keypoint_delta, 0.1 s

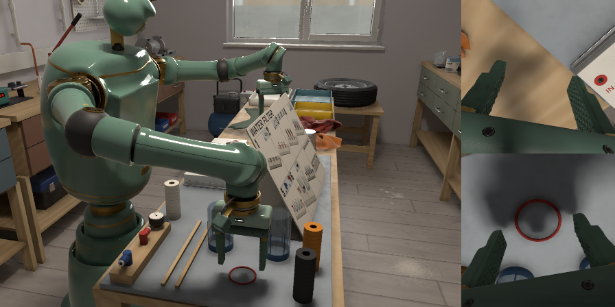R 22 484 656, 0 100 0, -97 0 24, 73. L 152 375 1400, 0 100 0, -96 0 -27, 68. Base. Camera 539, 0 36 93, 100 0 0

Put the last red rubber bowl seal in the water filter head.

R503520504500499499500499499 L500500500 B500500500
